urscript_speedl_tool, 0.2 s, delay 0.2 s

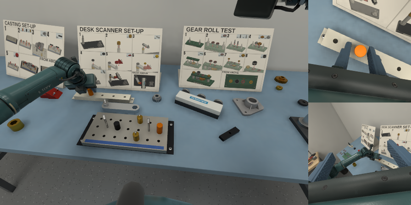R 43 8 265, -79 7 62, 61 22 76, 110. L -303 431 561, -6 85 53, 99 0 11, 34. Base. Camera 481, 0 67 74, 100 0 0

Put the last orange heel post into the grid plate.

speedl(in_tool([0.000, 0.000, 0.000, 0.00, 0.00, 0.00]), a=5) # right
rq_move(0) # right
speedl(in_tool([0.000, 0.000, 0.000, 0.00, 0.00, 0.00]), a=5) # left
rq_move(254) # left
set_base([0.000, 0.000, 0.00])
